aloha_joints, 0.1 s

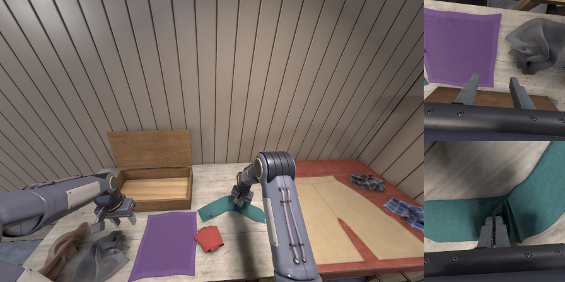R joints -12 58 -23 88 -1 35 33, 525 -209 25, 0 0 -100, 55 84 0, 3. L joints -34 13 -51 115 -11 52 -9, 368 310 221, 0 -1 -100, 0 100 -1, 51. Torso joints 563. Base. Camera 62 -6 796, 83 -6 -56, -8 -100 0
[-0.598, 0.224, -0.889, 2.009, -0.199, 0.900, -0.158, 0.46, -0.206, 1.012, -0.406, 1.540, -0.019, 0.618, 0.577, 0.03, 0.563, 0.000, 0.000, 0.000]

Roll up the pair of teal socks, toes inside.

[-0.599, 0.224, -0.889, 2.010, -0.200, 0.900, -0.157, 0.46, -0.196, 0.991, -0.398, 1.551, -0.016, 0.618, 0.563, 0.00, 0.563, 0.000, 0.000, 0.000]
